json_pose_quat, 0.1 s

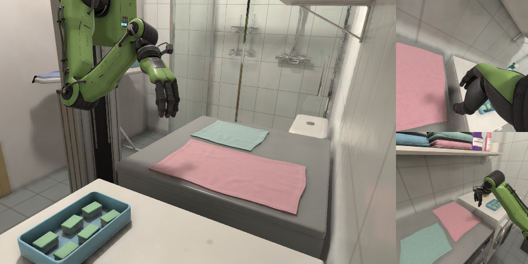R 500 -296 1025, 8 -4 -100, 85 -52 9, 46, tips 15 16 124, 21 77 125, 4 78 125, -12 78 122. Camera 869 -866 1220, -40 85 -35, 89 45 5
{"arm": {"position": [0.500, -0.296, 1.025], "rotation": [0.038, 0.872, 0.487, 0.023], "gripper": 0.046, "thumb": [0.015, 0.016, 0.124], "index": [0.021, 0.077, 0.125], "middle": [0.004, 0.078, 0.125], "ring": [-0.012, 0.078, 0.122]}}

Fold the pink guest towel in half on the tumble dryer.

{"arm": {"position": [0.499, -0.295, 1.003], "rotation": [0.039, 0.872, 0.487, 0.023]}}
